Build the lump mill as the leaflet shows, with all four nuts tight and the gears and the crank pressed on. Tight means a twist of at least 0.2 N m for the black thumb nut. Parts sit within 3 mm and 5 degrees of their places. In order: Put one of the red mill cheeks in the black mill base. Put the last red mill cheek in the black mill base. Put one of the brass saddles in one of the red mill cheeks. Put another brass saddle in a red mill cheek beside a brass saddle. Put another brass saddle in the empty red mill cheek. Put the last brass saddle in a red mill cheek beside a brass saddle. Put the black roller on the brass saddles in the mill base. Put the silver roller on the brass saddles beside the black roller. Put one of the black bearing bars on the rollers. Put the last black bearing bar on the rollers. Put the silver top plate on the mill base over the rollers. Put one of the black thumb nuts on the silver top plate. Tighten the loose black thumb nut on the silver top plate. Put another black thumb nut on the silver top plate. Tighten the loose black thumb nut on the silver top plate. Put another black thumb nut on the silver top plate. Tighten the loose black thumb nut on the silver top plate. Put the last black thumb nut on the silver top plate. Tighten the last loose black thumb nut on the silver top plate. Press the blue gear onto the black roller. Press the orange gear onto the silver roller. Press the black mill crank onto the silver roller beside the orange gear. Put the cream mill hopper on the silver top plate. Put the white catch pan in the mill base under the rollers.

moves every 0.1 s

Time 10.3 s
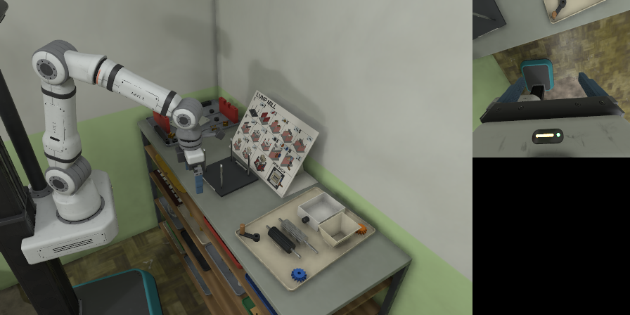C537 R467682469499600500535500406110e380595487

hold
B499500504
B497500513
B494500528
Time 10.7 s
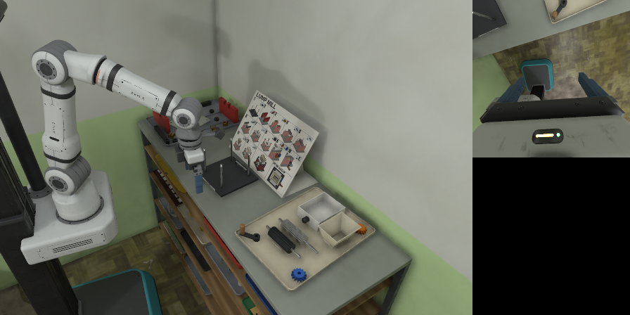C537 R467682470499600500536500407110e380595487

B491500545
R500500501 B489500562
R500500502 B487500577
B485500591
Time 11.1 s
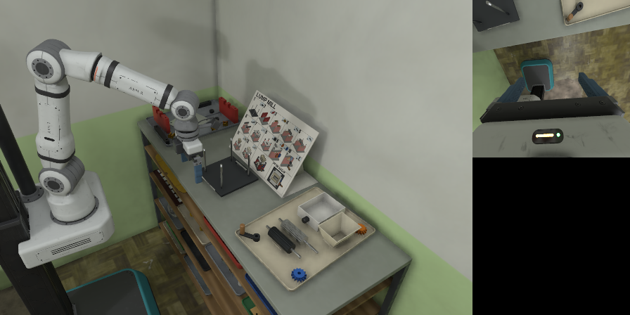C537 R464682483499600499547500412110e376595489

B483499602
B483501609
R499500501500499500500 B484501614
R500500503 B484500617
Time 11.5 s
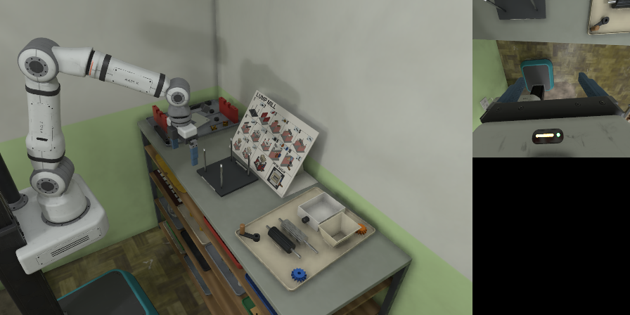C537 R456682504499600499564500423110e369595491

B483499615
B486502606
B487503598
B488501585
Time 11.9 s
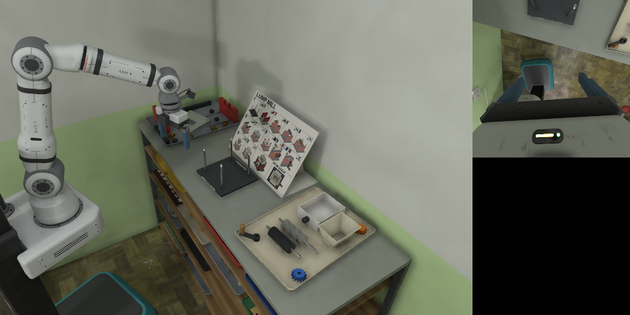C537 R445682523499600499578500438110e362595493

R501500495 B492503568
R501500500 B496504549
R501501502500501500500 B499503532
B507503524
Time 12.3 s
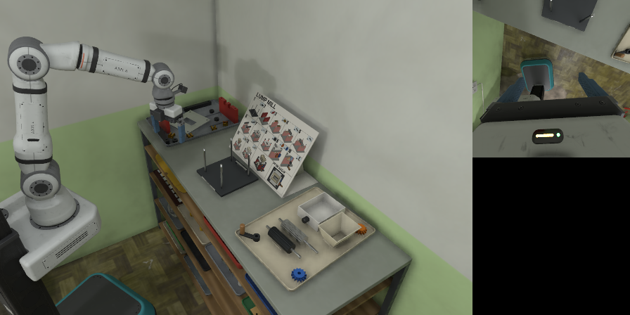C537 R439682531500600500583500444110e359595494

R500500500 B517504520
B527503517
R502500499 B535502516
B543502517
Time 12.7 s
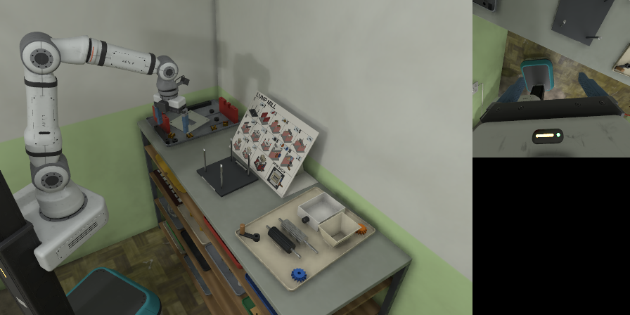C537 R442682548500600500586500450110e362595505

B547502519
R499501501 B549501523
B549502524
B547502524
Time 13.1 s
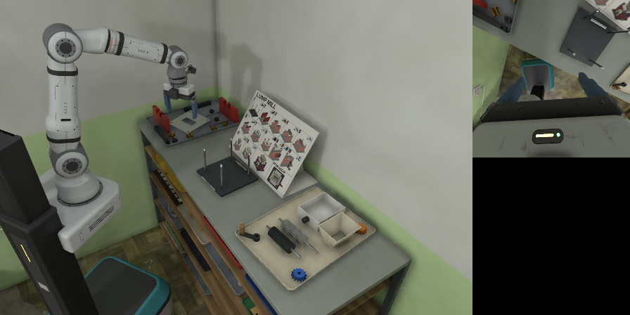C537 R447682573500600499590500456110e370595524

B543502521
B536502517
R500499498 B528503512
R500499499 B518503505
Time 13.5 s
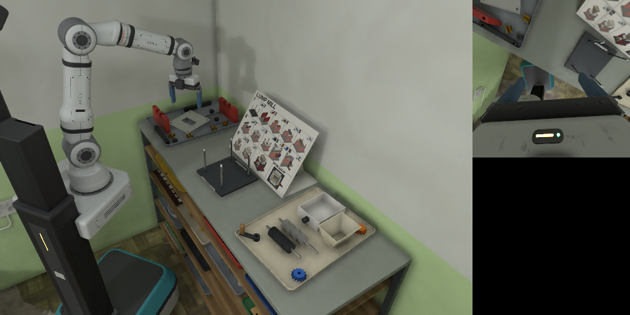C537 R449682591500600499592500461110e376595539

B509504498
B504504490
B505504478
B509504462
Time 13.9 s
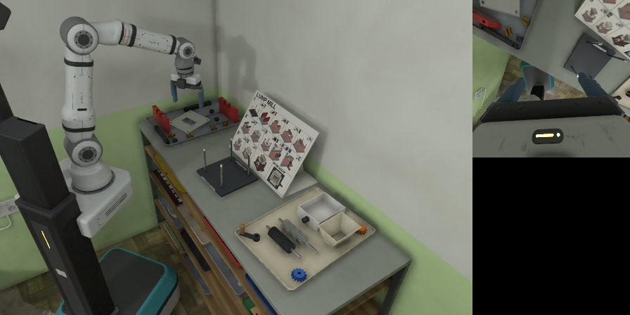C537 R451682591500600499591500459110e377595541

R501501500 B513504443
B516503423
R501500499 B519502406
B520501393
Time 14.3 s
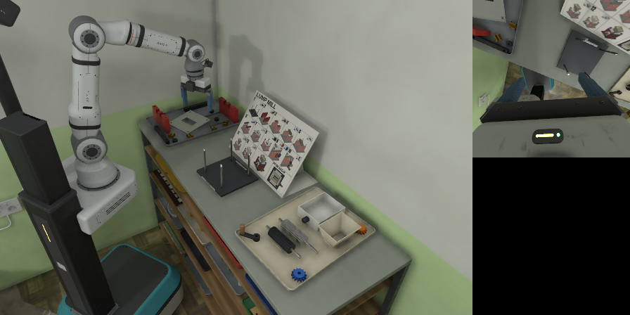C537 R462682584500600499586500448110e382595544

R501500499 B522500382
R500500499500501500500 B523498375
B523497376
B519498381
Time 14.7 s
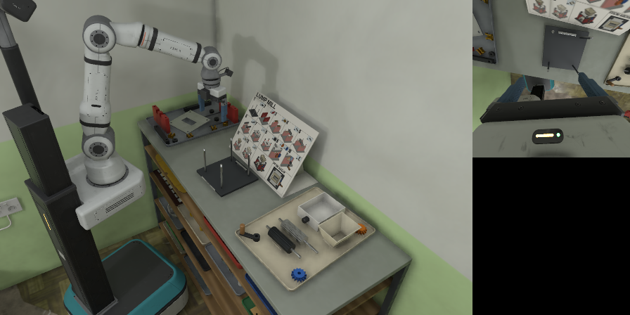C537 R478683565499600499571500430110e391595544

B518496394
B516493413
B512493431
R498499501 B507493449
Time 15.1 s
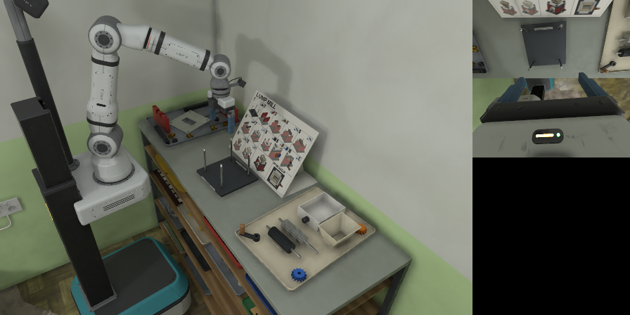C537 R486682548499600500557500418110e397595543

R497498501
R501501501500499500500
R500500502
R498498501
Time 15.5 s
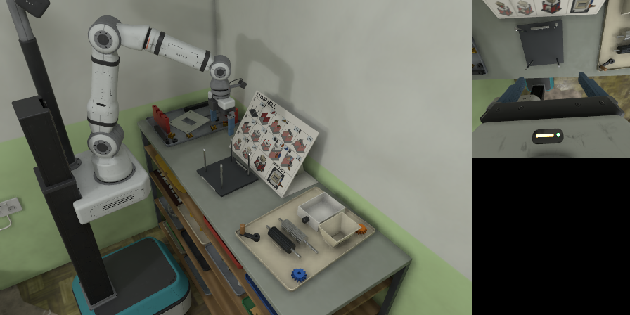C537 R487682546499600500556500417110e398595543

hold
hold
hold
R492500511500497500460 B500500500
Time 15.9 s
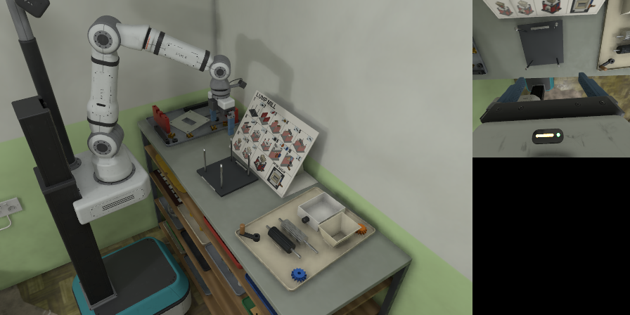C537 R487682546499600500556500417110e398595543

R484500523500494500460
R473500538500489500460
R466499547500485500460
R461500552500481500460
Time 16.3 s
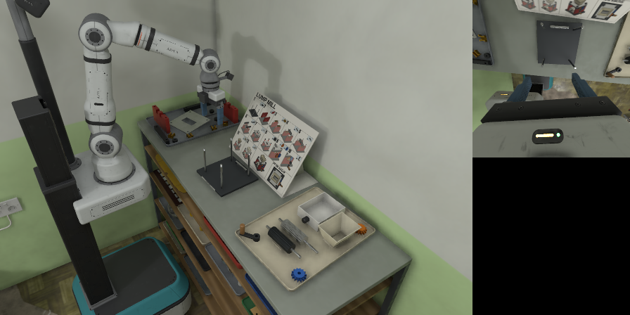C537 R475682563500600499570499428079e390593545

R460500554500479500460
R460500554501478501464
R461500555501476501500
R461500555501475501500
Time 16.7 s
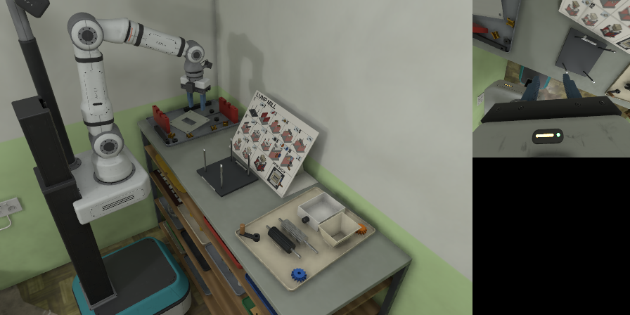C537 R458682586500600499589499455043e381592544

R461499556500474500500
R461499555500474500500
R461499555501474501500
R461500555501474501500
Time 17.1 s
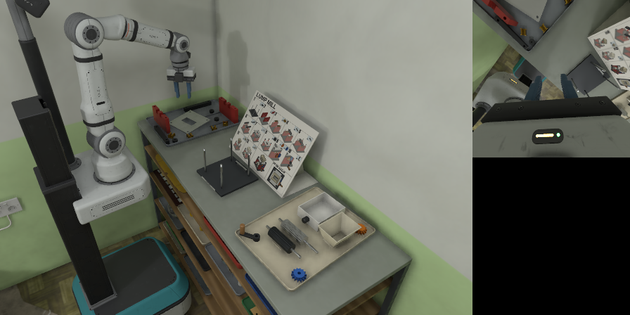C537 R442682609501600499600499491038e380592545

R460500555501474501500
R460500555501474501500
R460499555501475501500
R460502555500477501500
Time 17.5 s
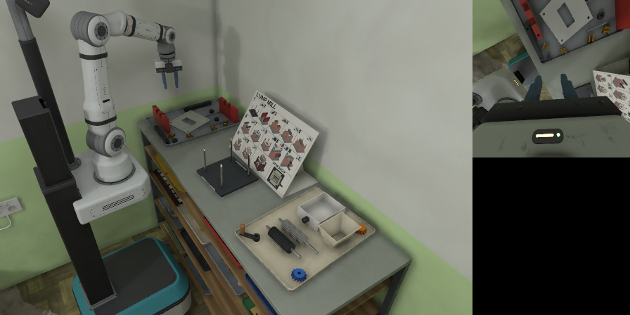C537 R425682631501600499596500527038e383593552

R460506555500479501500
R463516553501480501500
R466525549501483500500
R472533540501488500500
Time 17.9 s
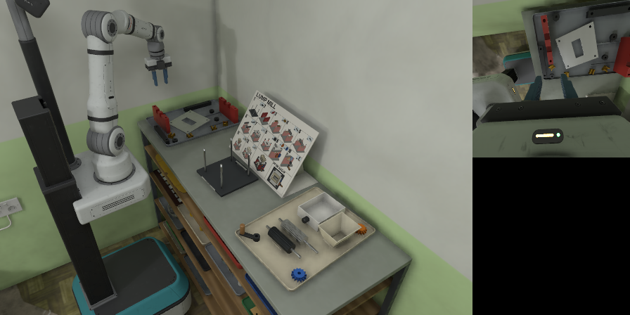C537 R411689652501600499586500551038e385596567

R478537531501493501500
R485542521
R490545516
R493547511
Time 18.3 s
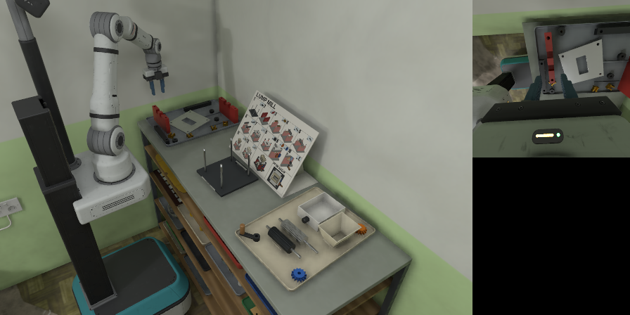C537 R405707661500600499584500554038e386601581

R495545507
R497539504
R499530502
R500516501
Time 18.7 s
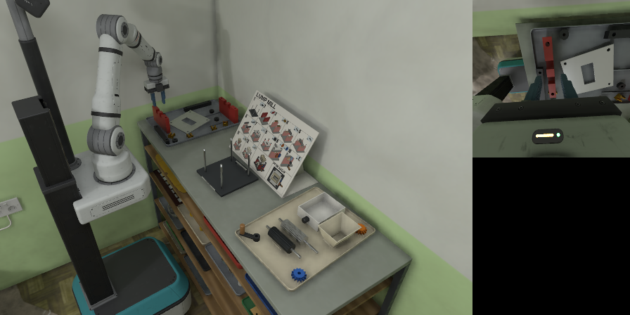C537 R404722662500600499584500554038e388605591

R500505499
hold
hold
R500511498
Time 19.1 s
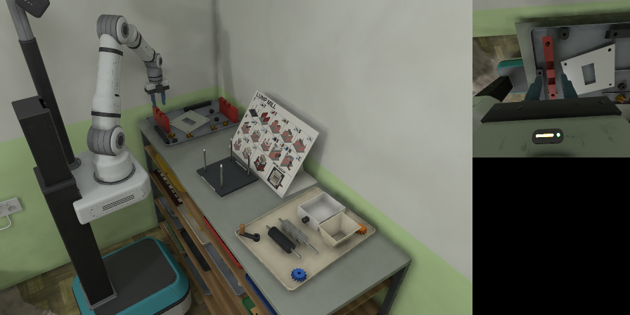C537 R404723662500600500584500554038e388606591

R500523496
R500531497
R501531498
R500527499
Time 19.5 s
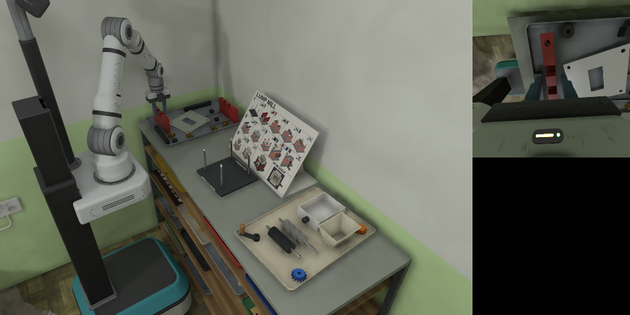C537 R404735661500600499584500554038e390609597

R500522500
R499512500
hold
hold
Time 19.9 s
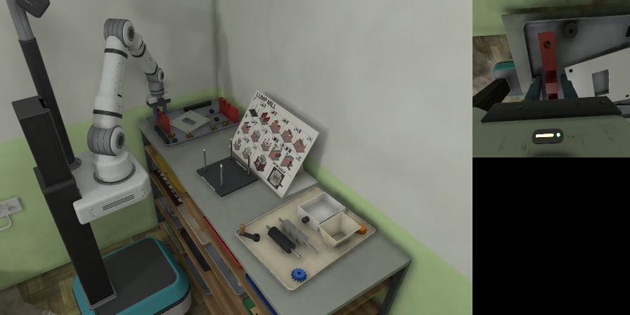C537 R403740661500600500584500554038e390612600

hold
R500500500500500500462
hold
hold
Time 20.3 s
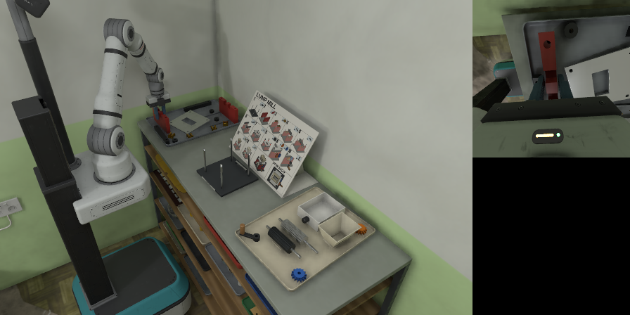C537 R403740661500600500584500554022e390612600

hold
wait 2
R500499500
R500492500
R500483500
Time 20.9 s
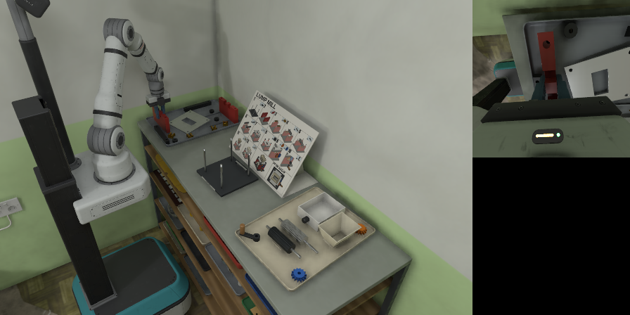C537 R404738661500600499584500554020e390611600

R500473500
R500468500
R500471501
R500479500
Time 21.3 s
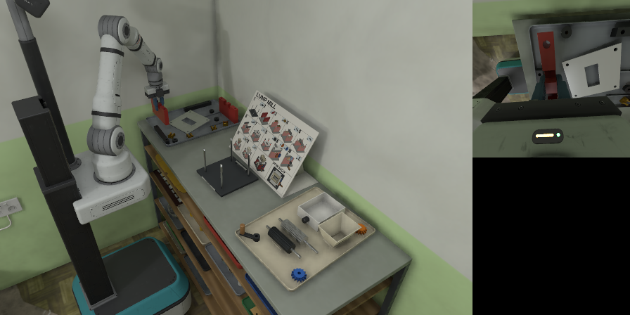C537 R404727661500600500584500554020e389607593

R500489500
hold
hold
hold
R500486499
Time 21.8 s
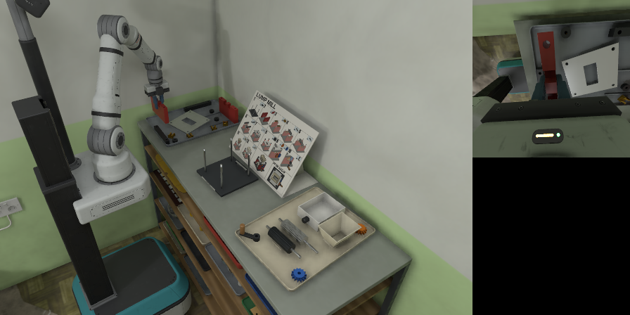C537 R404725661500600499584500554020e388606592

R502471497
R509457489
R518451479
R529456466500505500500
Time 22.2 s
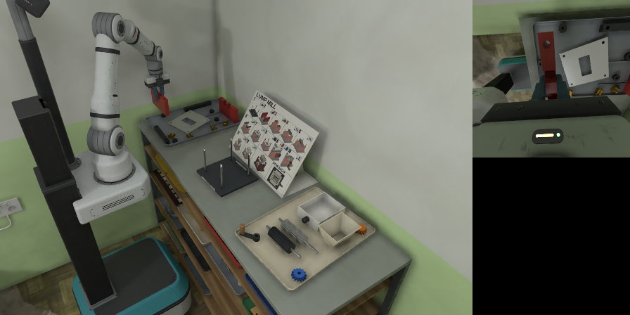C537 R407710657500600500584500554020e387600581

R536466457500511500500
R540479451499517500500
R542488448499520499500
R543494447499522499500
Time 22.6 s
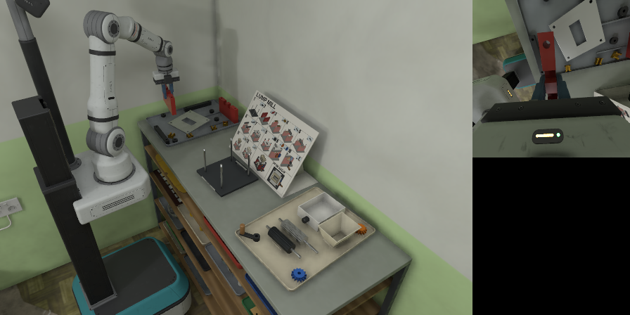C537 R423700637500600500594500535020e388595564

R543497447500523500500
R543500447500524500500
R543501447499526500500
R543500447499527499500
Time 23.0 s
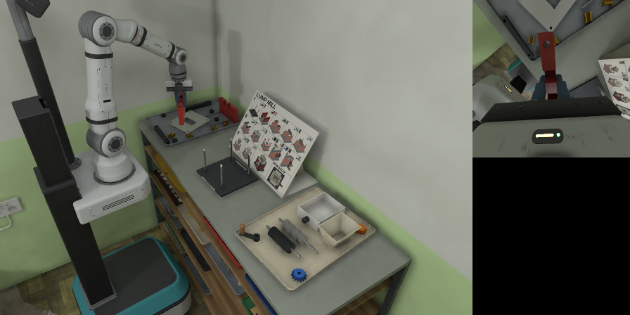C537 R441699615499600500600501501020e388594555

R544499448499527499500
R543499447499527500500
R543499447499527500500
R543499448499527500500
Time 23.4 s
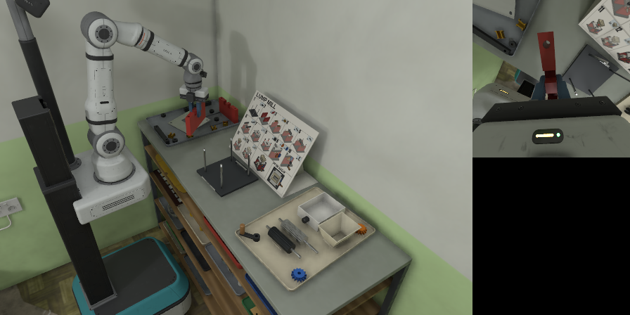C537 R459699594499600500593501463020e391594551

R543500448499526499500
R544500448499524499500
R544501448499523499500
R544501448500522500500
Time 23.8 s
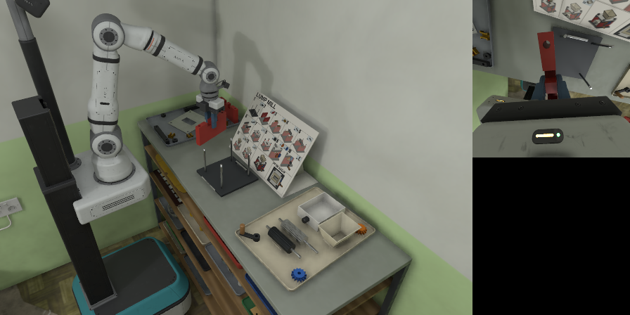C537 R477699572499600499574500433020e399595549

R543502448500520500500
R540503451500515500500
R536504457499510499500
R528507467499505499500
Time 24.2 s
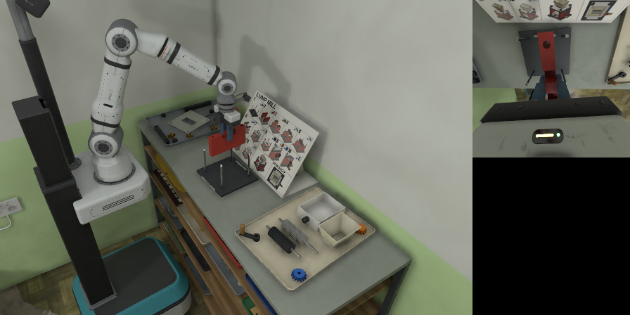C537 R493700552499600500558501418020e411598545

R520509477
R511506488
hold
hold
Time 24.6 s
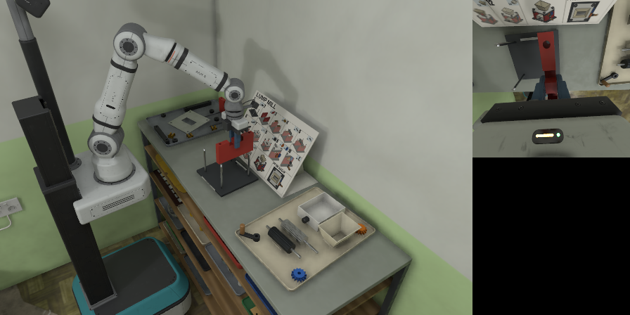C537 R499703545500600500557500418020e416600543

hold
R501504499
R501508499
R501509499
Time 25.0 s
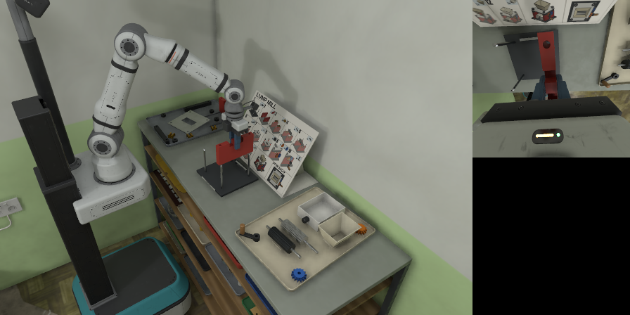C537 R499705545500600499557500418020e417601543

R500507500
R500511500
R500519500
R500531500
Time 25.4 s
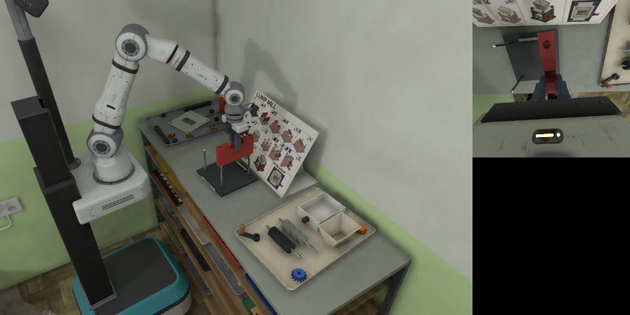C537 R499706545500600499557499418019e419601543

R499542500
R503501500
hold
hold
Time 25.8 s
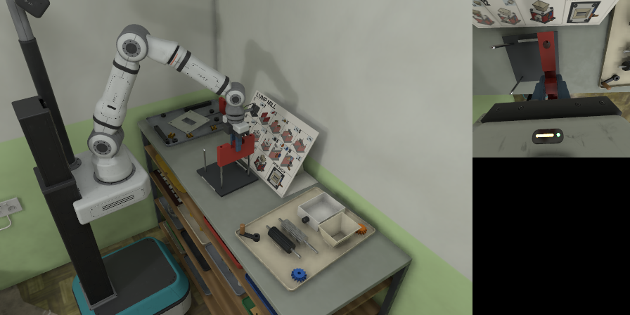C537 R500707545500600500557500418020e419601543

hold
hold
R497494500
R495488500500500501500
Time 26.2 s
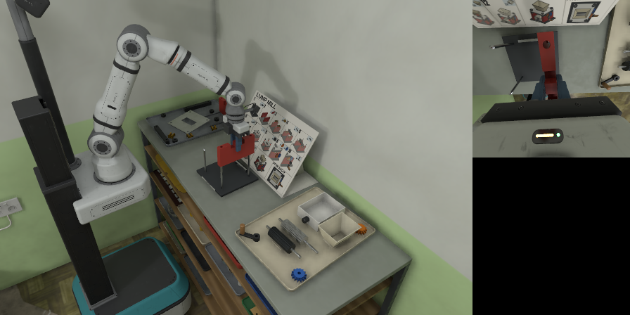C537 R500706545500600500557500418020e418601543

R497488500
R499494500
hold
hold
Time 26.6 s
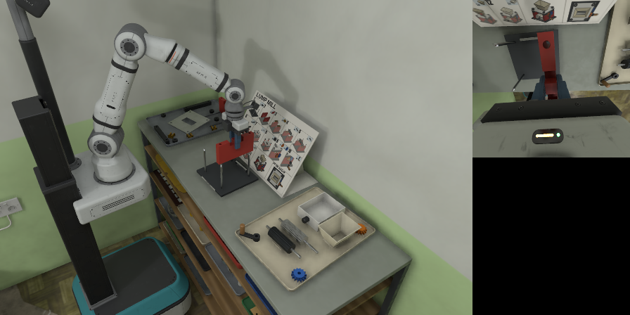C537 R499704545499600500557500418020e417601543

hold
hold
R500503499
R500506499
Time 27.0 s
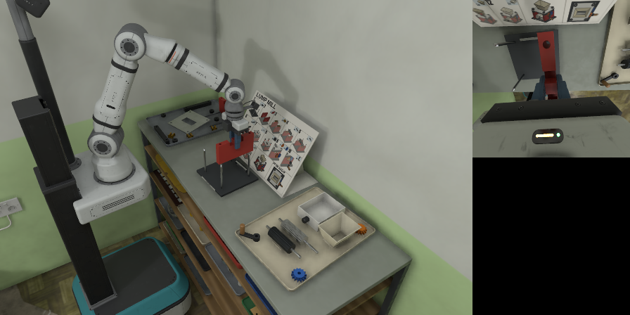C537 R499704545499600500557500418020e417601543

R500508499
R500508500
R500512500
R499519500
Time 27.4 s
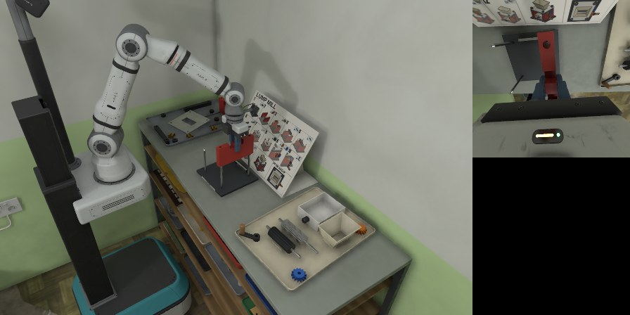C537 R499707545500600500557500418020e419601543

R499530500
R499542500
R503501500500500500500
hold
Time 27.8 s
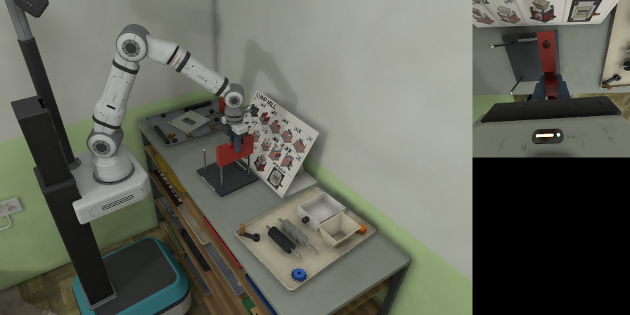C537 R499708545500600500557500418020e419601543

hold
hold
hold
R498495500500500501500
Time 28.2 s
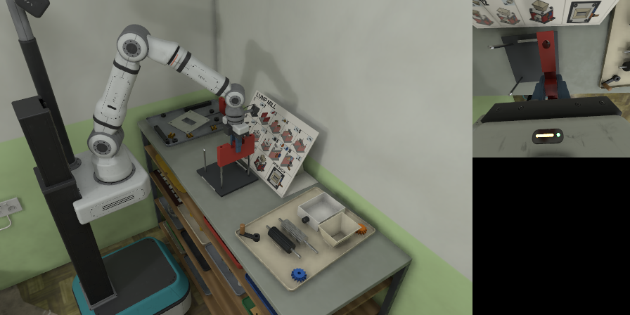C537 R500708545501600500557500418020e419601543

R496490500499500502500
R497489500
hold
hold
